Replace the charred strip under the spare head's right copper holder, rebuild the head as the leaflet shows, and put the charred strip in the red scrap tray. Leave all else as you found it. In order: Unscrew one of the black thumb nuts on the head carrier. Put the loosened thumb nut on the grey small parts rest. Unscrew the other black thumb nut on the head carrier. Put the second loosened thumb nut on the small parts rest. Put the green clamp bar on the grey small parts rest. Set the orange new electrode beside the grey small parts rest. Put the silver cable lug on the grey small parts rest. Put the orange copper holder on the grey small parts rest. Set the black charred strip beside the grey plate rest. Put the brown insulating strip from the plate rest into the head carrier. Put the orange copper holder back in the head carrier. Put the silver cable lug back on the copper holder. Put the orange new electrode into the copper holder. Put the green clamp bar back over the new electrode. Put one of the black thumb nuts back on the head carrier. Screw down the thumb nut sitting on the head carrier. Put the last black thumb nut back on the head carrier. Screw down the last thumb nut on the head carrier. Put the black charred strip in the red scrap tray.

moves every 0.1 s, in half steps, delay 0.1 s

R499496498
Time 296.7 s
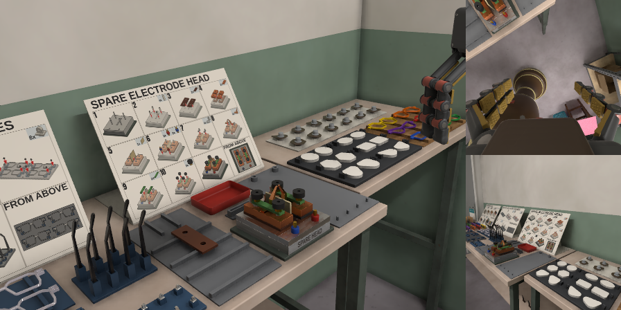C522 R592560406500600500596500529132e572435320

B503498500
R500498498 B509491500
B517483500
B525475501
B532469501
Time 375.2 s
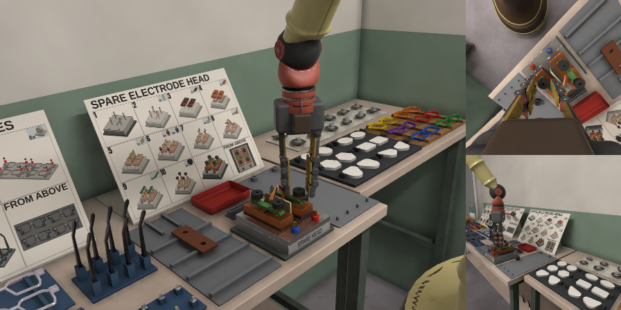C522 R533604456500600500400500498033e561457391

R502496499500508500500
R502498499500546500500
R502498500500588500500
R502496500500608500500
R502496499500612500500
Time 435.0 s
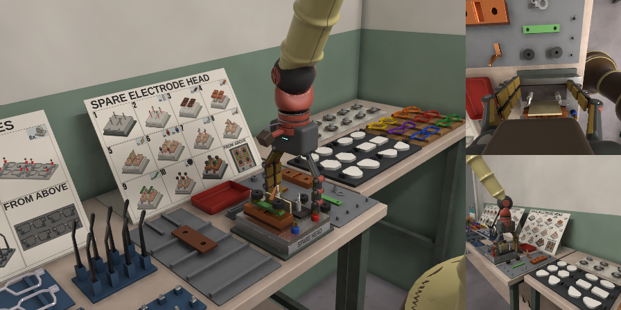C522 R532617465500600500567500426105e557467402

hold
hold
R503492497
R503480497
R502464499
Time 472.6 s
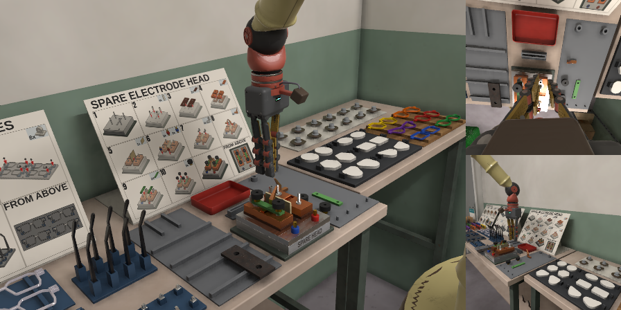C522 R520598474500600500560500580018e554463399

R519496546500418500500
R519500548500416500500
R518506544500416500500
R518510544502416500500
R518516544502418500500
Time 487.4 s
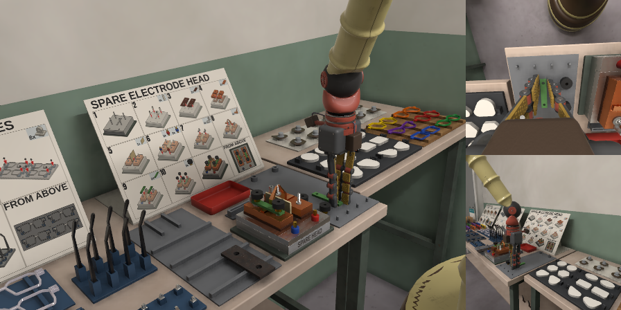C522 R559624480500600500426500433015e571475412

hold
hold
hold
hold
hold
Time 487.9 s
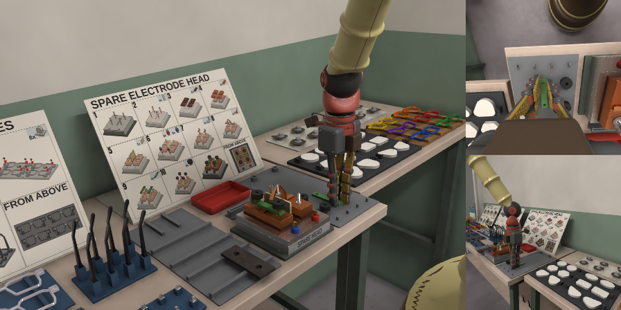C522 R559624480500600500426500433014e571475412

hold
hold
hold
hold
R502488499
R502478499
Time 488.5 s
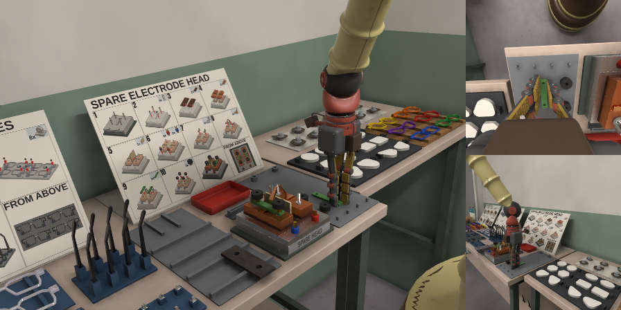C522 R559624480500600500426500433014e571475412

R500468500
R500462498
R497452495
R492442490
R479430478
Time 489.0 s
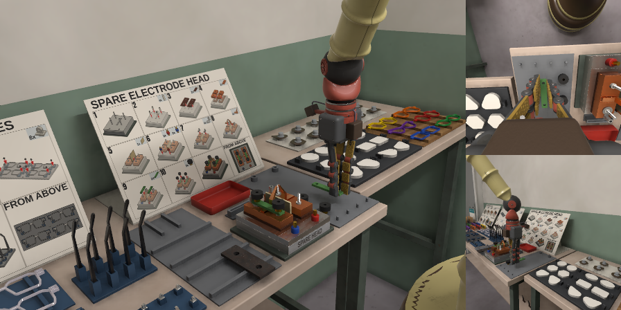C522 R559616479500600500426500433014e572470408

R464426464
R445436447
R432452435
R427470430
R428486432
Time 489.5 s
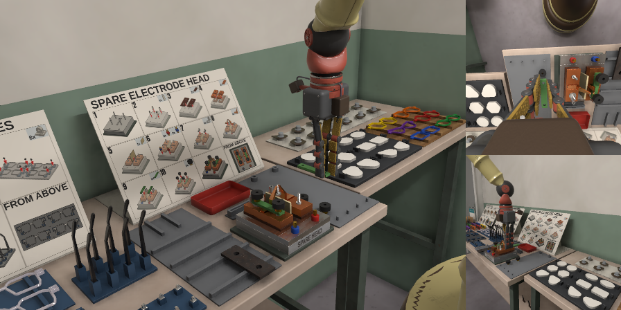C522 R547600469500600501426501433014e567458395

R442504446
R460516461
R483520479
R496518493
R502508499
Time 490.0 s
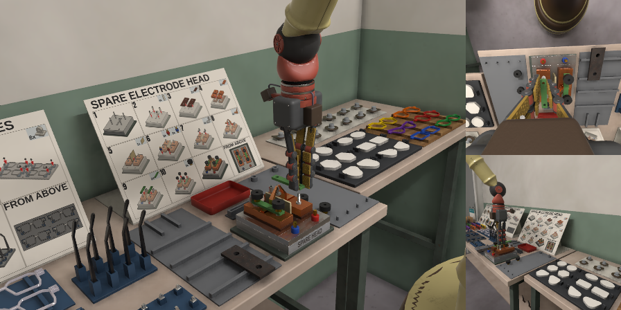C522 R533601457501600500426501433014e561456390

hold
hold
hold
R502498499
hold
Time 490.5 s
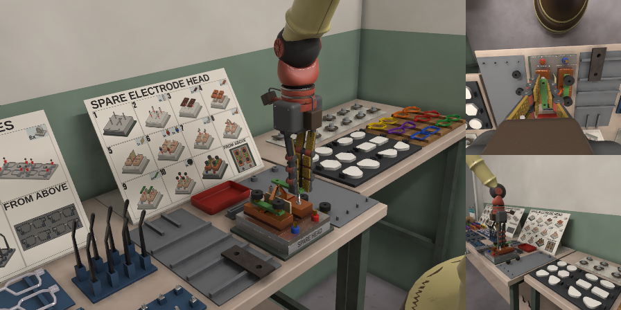C522 R533603456500600500426500433014e561457390

hold
hold
R503498497
R503502497500498500500
R504506499
R502506500
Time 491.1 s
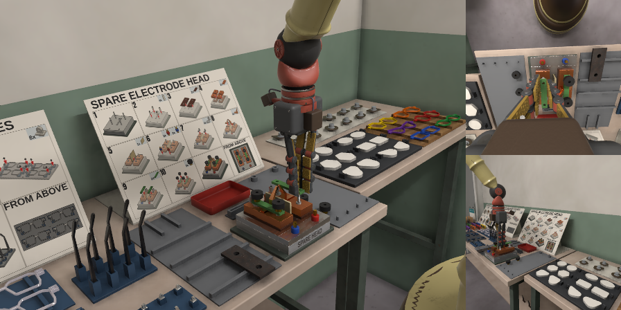C522 R533603456500600500426500433014e561457390

R502502499
R502498499
hold
hold
R502508499
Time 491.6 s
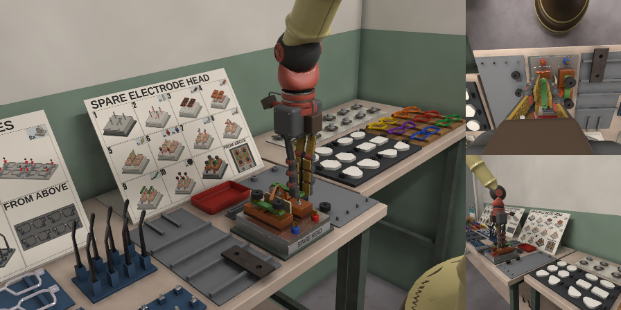C522 R533605456500600500426500432014e561458391

R502520499
R502522499
R502514499
hold
R503500497
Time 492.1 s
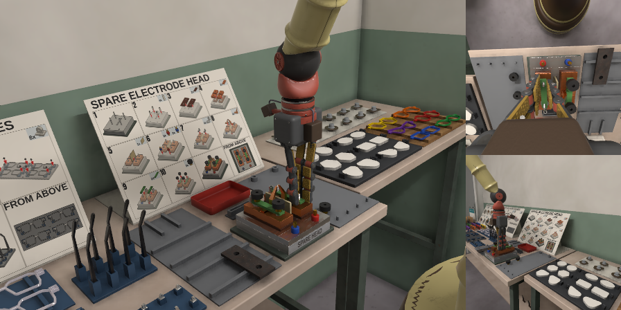C522 R533609457500600500426500432014e560460393

hold
hold
R502498499500500500514
R502498499500500500508
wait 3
R502496499
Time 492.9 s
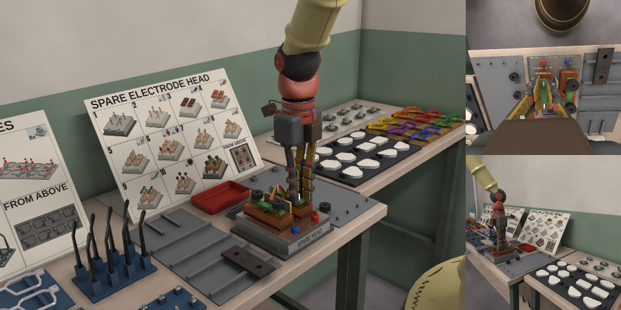C522 R533609457500600500426500432015e560460393

hold
hold
hold
R502488499
R502476499
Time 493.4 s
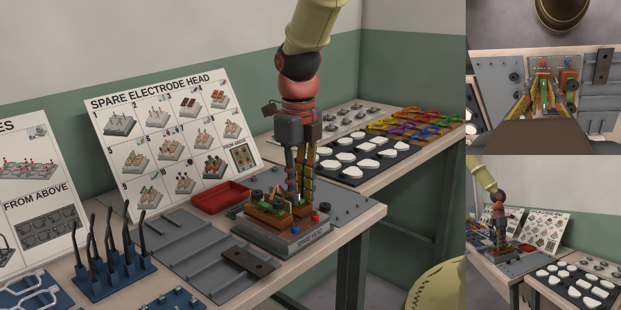C522 R533609456500600500426500432022e560460393

R502464499
R502460499500496500512
R506460501500480500500
R511468507500460500500
R518480511500436500500
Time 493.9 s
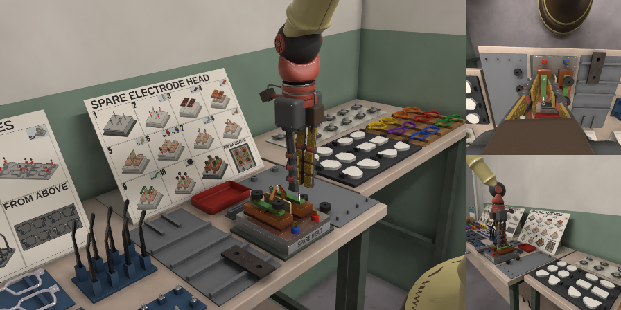C522 R534600457500600500434501425022e561456389

R519488515500416500500
R521494516500408500500
R523496516500408500500
R523498514498408500500
R521500516500408500500
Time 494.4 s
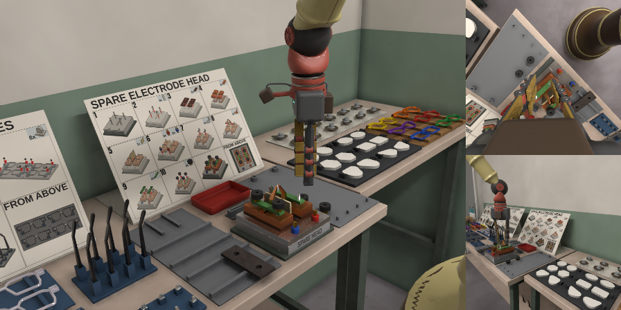C522 R539598461500600500507500400034e564455390

R521504516500408500500
R521504516500408500500
R521506514500406500500
R521508514500408500500
R521512514500408500500
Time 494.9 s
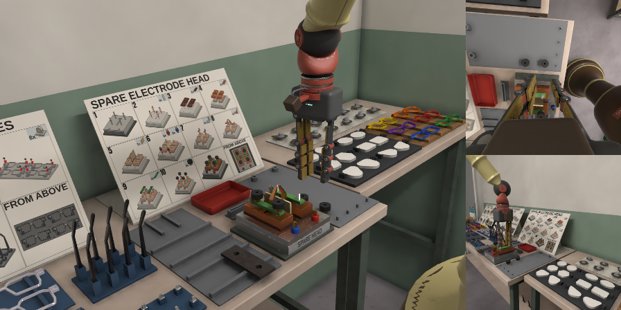C522 R545601466500600500585500448034e567458394

R521514516500408500500
R521520516500410500500
R521528514500414500500
R518536511500430500500
R512536509502448500500
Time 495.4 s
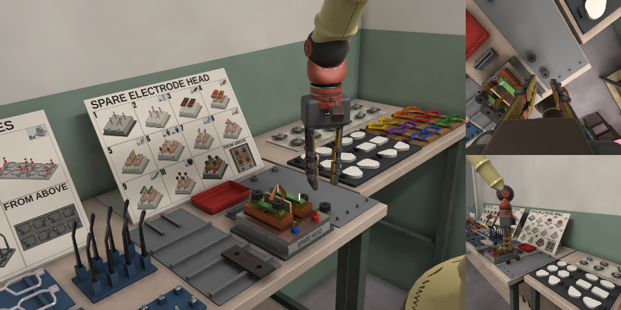C522 R549607470500600499598500519034e568461399

R508530502502470500500
R504518499500488500500
R502508499500496500500
hold
hold
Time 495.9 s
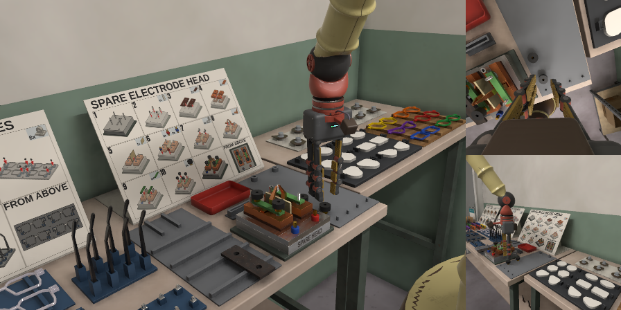C522 R550613471500600499593500538034e568466403

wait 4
R503504497
R503510497
R503514497
R502514500
R500516500
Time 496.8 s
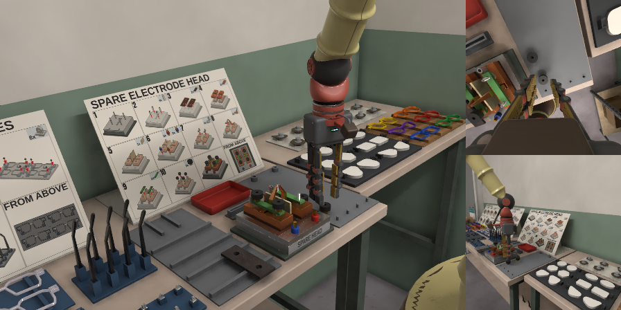C522 R550616471500600500593500538034e567467404

R500518498
R503516497
R502510499
R502504499
hold
